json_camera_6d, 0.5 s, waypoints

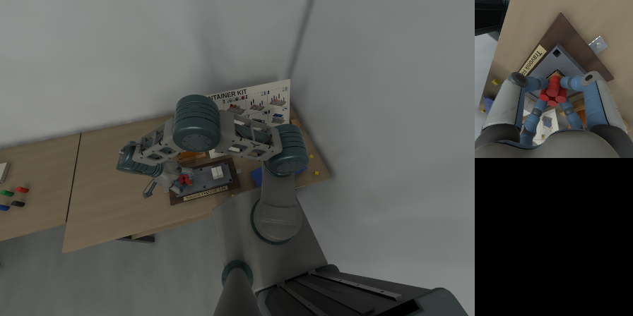R -231 92 766, 33 32 89, -25 -88 41, 35, tips 0 -27 157, 30 0 156, 0 27 157, -31 0 157. Base. Head -17 62. Camera 786, 0 -47 -88
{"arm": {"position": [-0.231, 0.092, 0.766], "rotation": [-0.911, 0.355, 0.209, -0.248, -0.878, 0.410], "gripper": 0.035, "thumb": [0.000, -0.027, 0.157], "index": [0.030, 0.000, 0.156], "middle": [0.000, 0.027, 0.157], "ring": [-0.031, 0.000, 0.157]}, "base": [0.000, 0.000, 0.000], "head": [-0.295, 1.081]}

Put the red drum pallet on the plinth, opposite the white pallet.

{"arm": {"position": [-0.231, 0.097, 0.775], "rotation": [-0.913, 0.357, 0.200, -0.251, -0.874, 0.415], "gripper": 0.020, "thumb": [0.000, -0.016, 0.152], "index": [0.013, 0.004, 0.149], "middle": [0.001, 0.010, 0.150], "ring": [-0.016, 0.004, 0.151]}, "base": [0.000, 0.000, 0.000], "head": [-0.295, 1.081]}
